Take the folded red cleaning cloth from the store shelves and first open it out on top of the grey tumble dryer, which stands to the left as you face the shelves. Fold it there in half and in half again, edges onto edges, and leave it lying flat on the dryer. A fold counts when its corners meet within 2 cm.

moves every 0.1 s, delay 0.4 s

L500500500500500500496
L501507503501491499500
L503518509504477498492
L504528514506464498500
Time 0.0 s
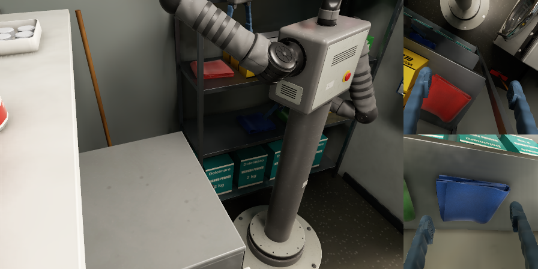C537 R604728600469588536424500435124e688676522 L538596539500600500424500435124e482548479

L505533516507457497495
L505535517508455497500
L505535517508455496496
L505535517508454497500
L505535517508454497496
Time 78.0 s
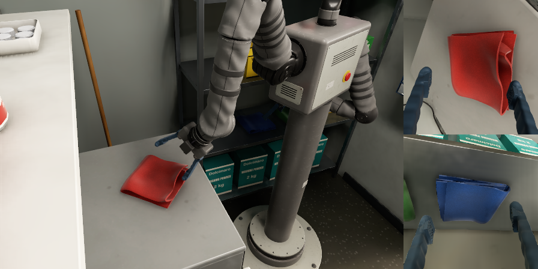C537 R604728600469588536424500435124e688676521 L478659422446578531562562452124e529527412

L511491508506503503500e497500501
L507494505
hold
hold
L500499500
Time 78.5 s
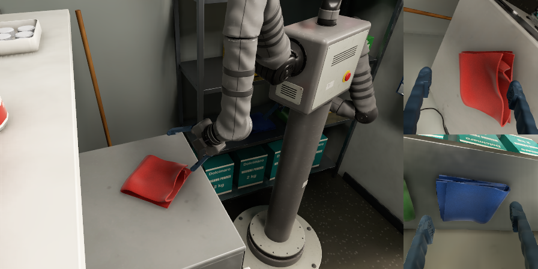C537 R604728600469588536424500435124e688676521 L486653427442569544554573457124e527527414

hold
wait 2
L499513500500499500492e483512496
L498525500500498500484e474524489
L498535499
L498538498500497500476
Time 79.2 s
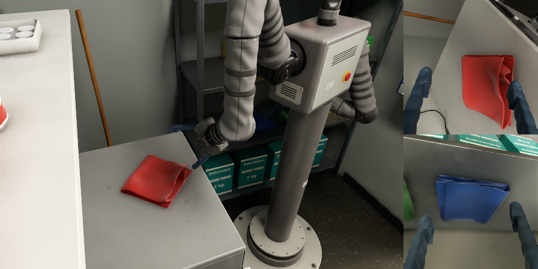C537 R604728600469588536424500435124e688676521 L487652428442567546552574458124e527526414

L498539499500497500500
L498537500500497500500
L498527500
hold
hold
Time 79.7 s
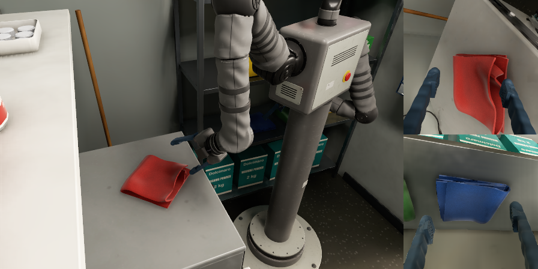C537 R604728600469588536424500435124e688676522 L487663428441567545553575460100e519535409

hold
hold
L502500503500507500500
L504500506500514500500
L506500508500520500500
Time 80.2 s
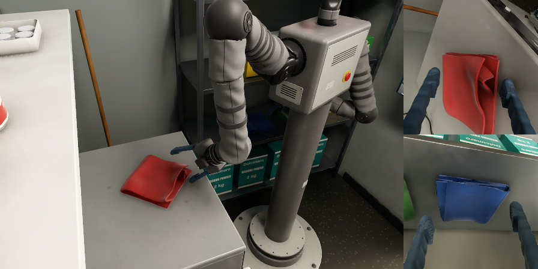C537 R604728600469588536424500435124e688676522 L486671428440567544554575461100e516545403

L507500510500522500500
L506500509500521499500
L504500509500519500500
L500500508500513500500
L495500507500507500500
L492500506
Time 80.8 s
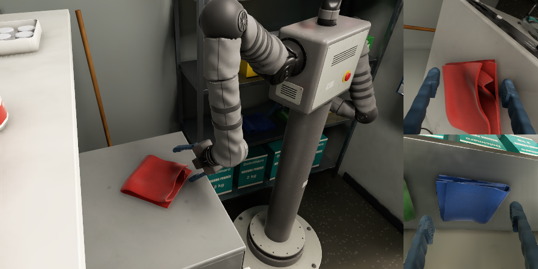C537 R604728600469588536424500435124e688676521 L488671430449567554546575451100e513545405

L490500506
L492499506
L494499507
L498497508
L501496509
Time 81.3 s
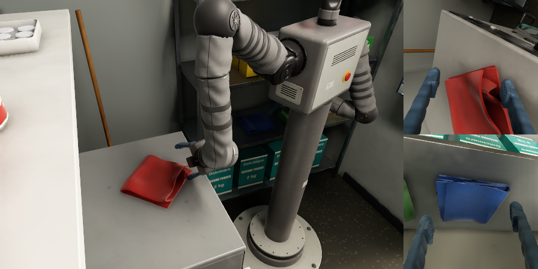C537 R604728600469588536424500435124e688676521 L487671434459567562537574444100e510545407

L503496509
L505497509
L506498509
L508498508
L512498505
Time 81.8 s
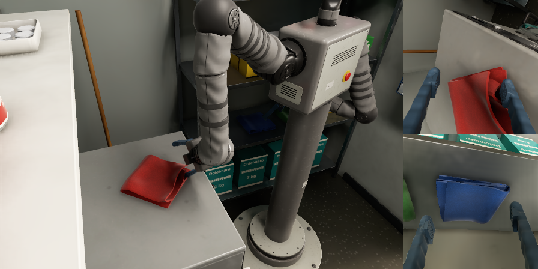C537 R604728600469588536424500435124e688676521 L485671437459567562537574444100e510544408

L516497500
L520497497
L520497496
L515498497
L508499498
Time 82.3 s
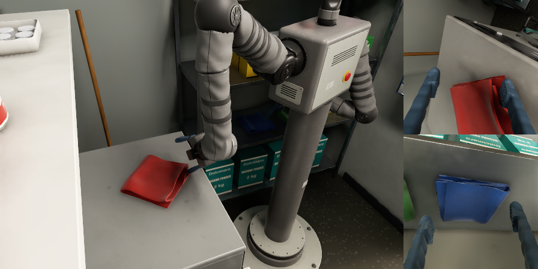C537 R604728600469588536424500435124e688676521 L488670440459567562537574444100e510543409

hold
hold
hold
L498503520497501498500
L495506538494502496500
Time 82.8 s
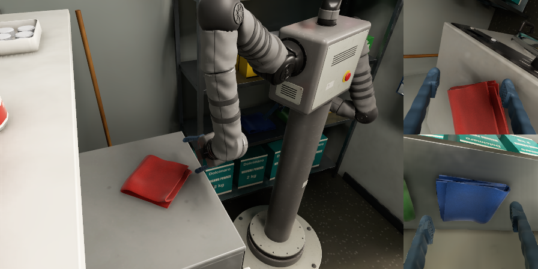C537 R604728600469588536424500435124e688676522 L494668439459567562537574444100e511543408

L489508544492502495500
L483509536492502495500
L477510526493502495500
L474510521494502496500
L477508514495501497500
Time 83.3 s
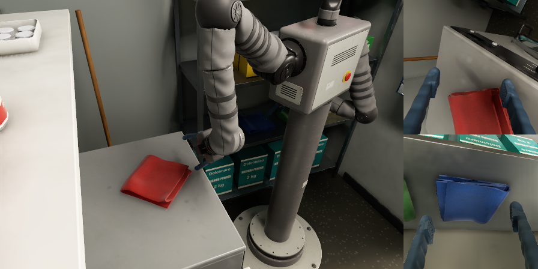C537 R604728600469588536424500435124e688676521 L493670446461570560538571441100e511542410

L483506507496501498500
L491504499
L497502494499500499500
L500501491
L502500490
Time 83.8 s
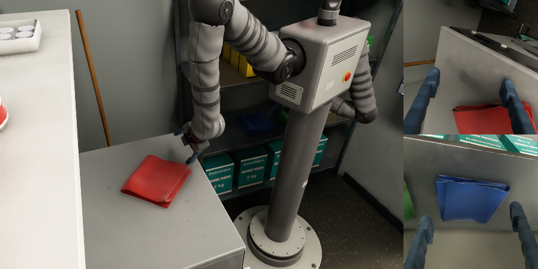C537 R604728600469588536424500435124e688676521 L484674456467577554540563434100e507540415

L502500490
L503500490
hold
hold
L504499502
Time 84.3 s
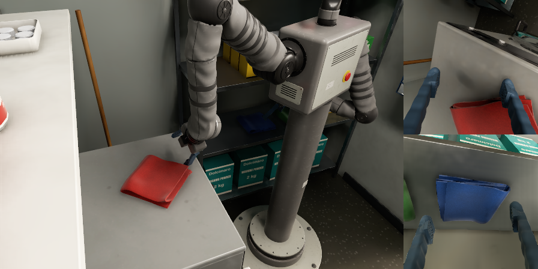C537 R604728600469588536424500435124e688676521 L483674453468579553541562433100e506540416

L508498506
L514495506501500501500
L519492502502500502500
L522488496504500503500
L524487492505500503500
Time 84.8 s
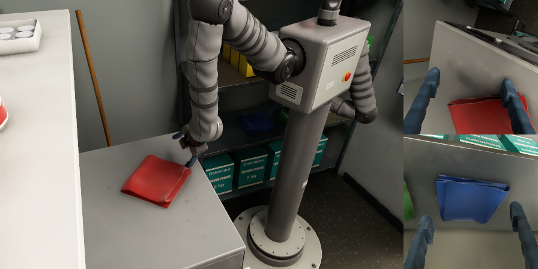C537 R604728600469588536424500435124e688676521 L485674451468579553541562433100e506540416

L518490493
L510495496503500501500
hold
hold
hold
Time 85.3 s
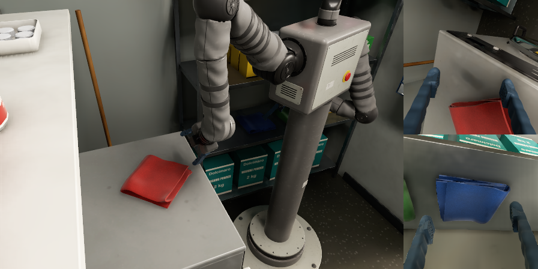C537 R604728600469588536424500435124e688676522 L493670451466575556539566435100e509538415

hold
L503504489
L504509478
L502514474
L497516477
L494514488
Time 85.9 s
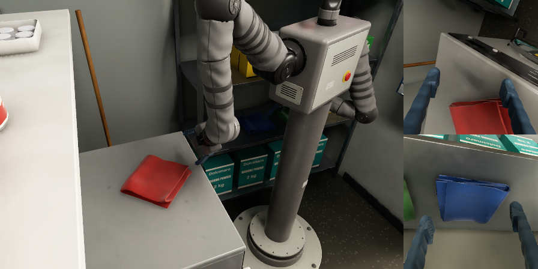C537 R604728600469588536424500435124e688676521 L494670450465574557539567437100e510538414

L492509497
L492504504
L492501506
L493500507
L493500507
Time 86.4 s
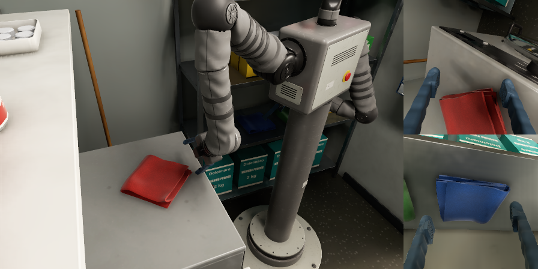C537 R604728600469588536424500435124e688676522 L494674442465574558539567437100e508543410

L495500506
L498500503
L503498497
L508496492
L511492488501500501500
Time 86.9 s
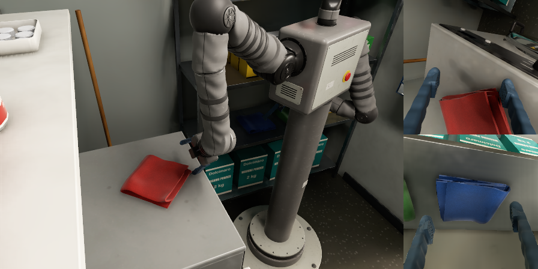C537 R604728600469588536424500435124e688676521 L491675444465574557539567437100e507544410

L513488486502500501500
L513484484504500502500
L513482484505500503500
L509486488
L505492494503500502500
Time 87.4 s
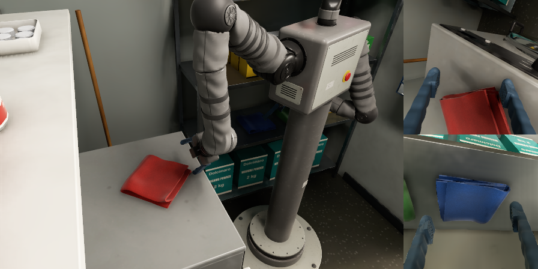C537 R604728600469588536424500435124e688676521 L492674443465574557539567437100e508543411

hold
hold
hold
hold
L505488486497500498508
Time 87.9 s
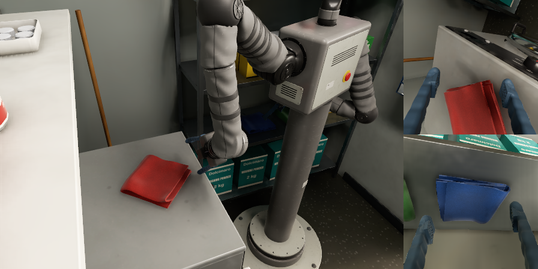C537 R604728600469588536424500435124e688676522 L497668438462570561536571440100e511541410

L511476472494500496516
L515467461491500495500
L517464458491500494524e499470539
L517464457491501494500e485480545
L516465459491501494500e474491545
L511475471e477498533
